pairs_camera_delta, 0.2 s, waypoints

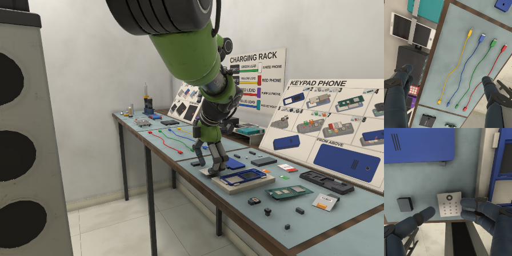R 48 121 686, 2 98 21, 50 17 -85, 41, tips 0 -30 130, 12 28 131, -12 28 131. L 85 -132 1043, 2 98 21, -74 16 -66, 126, tips 0 75 145, 12 -74 147, -12 -74 147. Base. Camera 280, -2 -98 -21

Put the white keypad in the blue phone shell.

R: position x=+3 y=+2 z=-1 thumb thumb_x=+0 thumb_y=+0 thumb_z=+0 middle middle_x=+0 middle_y=+0 middle_z=+0 | L: position x=+0 y=+0 z=+0 | base forward=+0 left=+0 turn_left=+0.0
